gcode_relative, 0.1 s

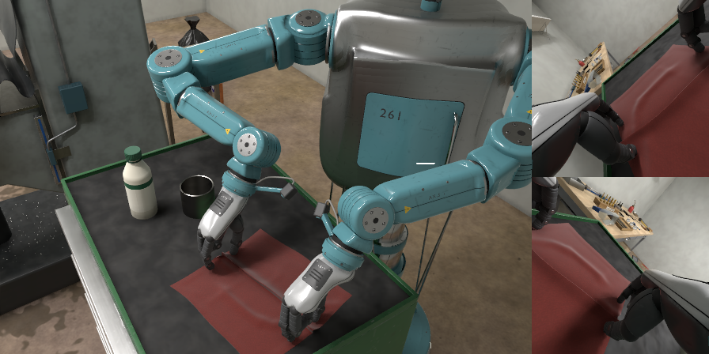R 462 -324 15, 0 0 -100, 82 -57 0, 25, tips 15 19 124, 15 74 125, 6 44 74. L 578 -148 15, 1 0 -100, -83 56 -1, 24, tips 15 -20 124, 15 -75 126, 6 -43 74. Camera 1059 -100 687, -78 -18 -61, -23 97 0

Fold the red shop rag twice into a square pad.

T1 G91 G1 X0.1 Y0.2 Z0.9 A0.0 B0.0 C0.0 S24.5
T2 G91 G1 X0.0 Y0.0 Z0.0 A0.0 B0.0 C0.0 S24.6
